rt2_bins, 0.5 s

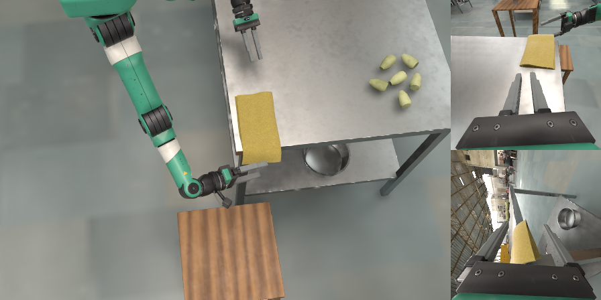R 384 -501 814, 94 24 -24, -23 -6 -97, 74. L 419 -129 907, 18 -83 -53, -98 -22 0, 18. Base. Camera 196 -1057 2316, 5 39 -92, 99 -12 1

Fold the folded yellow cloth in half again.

0 144 147 129 132 114 128 19 128 128 128 128 128 128 198 128 128 128
